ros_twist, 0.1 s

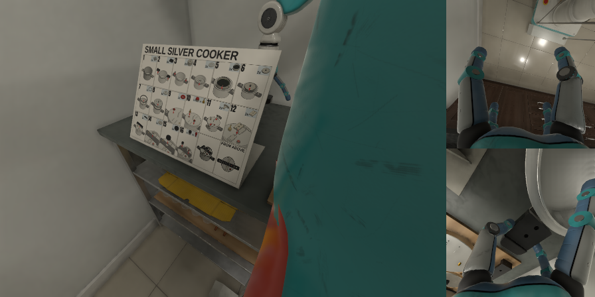R 274 -614 108, 0 0 -100, 0 -100 0, 48, tips 0 -22 127, 98 0 106, 0 39 125, -94 0 109. L 299 298 170, 0 0 -100, -50 -87 0, 126, tips 0 73 123, 73 0 123, 0 -73 123, -73 0 123. Base. Head -60 38. Camera 119 -75 292, 39 -68 -62, -87 -50 0

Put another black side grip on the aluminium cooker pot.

right_twist: {linear: {x: 0.003, y: 0.003, z: -0.009}, angular: {x: 0.00, y: 0.00, z: 0.00}}
right_gripper: {position: 0.034}
right_thumb: {thumb_x: 0.000, thumb_y: 0.000, thumb_z: 0.000}
right_index: {index_x: 0.000, index_y: 0.000, index_z: 0.000}
right_middle: {middle_x: 0.000, middle_y: 0.000, middle_z: 0.000}
right_ring: {ring_x: 0.000, ring_y: 0.000, ring_z: 0.000}
left_twist: {linear: {x: 0.000, y: 0.000, z: 0.000}, angular: {x: 0.00, y: 0.00, z: 0.00}}
left_gripper: {position: 0.126}
left_thumb: {thumb_x: 0.000, thumb_y: 0.000, thumb_z: 0.000}
left_index: {index_x: 0.000, index_y: 0.000, index_z: 0.000}
left_middle: {middle_x: 0.000, middle_y: 0.000, middle_z: 0.000}
left_ring: {ring_x: 0.000, ring_y: 0.000, ring_z: 0.000}
cmd_vel: {linear: {x: 0.000, y: 0.000}, angular: {z: 0.00}}
head: {pan: 0.00, tilt: 0.00}
